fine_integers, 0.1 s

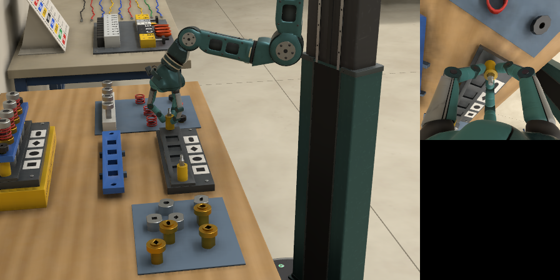R 340 -209 907, -2 -1 -100, -91 41 1, 21, tips 0 -18 151, 17 10 151, -16 9 151. Base. Camera 1220 1391 1627, -49 -77 -40, -84 54 -1
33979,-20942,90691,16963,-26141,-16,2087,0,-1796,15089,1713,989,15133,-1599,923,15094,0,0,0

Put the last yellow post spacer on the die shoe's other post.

33980,-20949,89985,16972,-26139,22,566,0,-1055,14735,770,401,14673,-523,295,14514,3,0,0
